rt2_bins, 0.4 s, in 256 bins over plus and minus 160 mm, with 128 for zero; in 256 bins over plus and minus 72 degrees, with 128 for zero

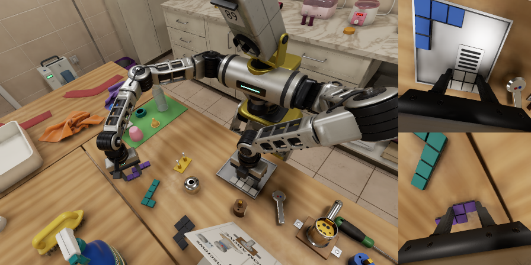R 560 -252 17, 0 0 -100, 91 -42 0, 50. L 320 124 22, 0 0 -100, 1 100 0, 57. Base. Camera 665 299 714, -45 -50 -74, -63 76 -13

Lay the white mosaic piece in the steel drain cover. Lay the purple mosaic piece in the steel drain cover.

0 126 131 150 128 128 127 158 133 129 150 127 128 119 122 128 128 128
